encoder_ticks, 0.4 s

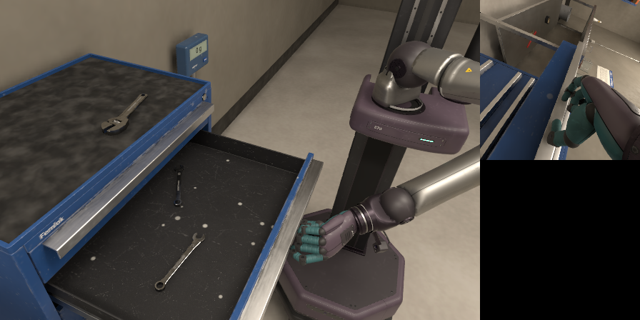R joints -54 84 -49 114 78 -26 -57, 501 -143 63, 0 -94 -34, 100 0 0, 23, tips 17 20 106, 17 73 107, 6 44 74, -10 41 66, -21 39 60. Torso joints 680. Camera 1016 -76 659, -74 -29 -61, -40 92 5
1432,3003,1495,3349,2933,1751,1394,23,17,20,106,17,73,107,6,44,74,-10,41,66,-21,39,60,680

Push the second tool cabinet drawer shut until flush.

1652,3007,1492,3338,2586,1648,1634,23,16,20,107,17,73,108,6,43,74,-10,40,65,-21,39,60,680
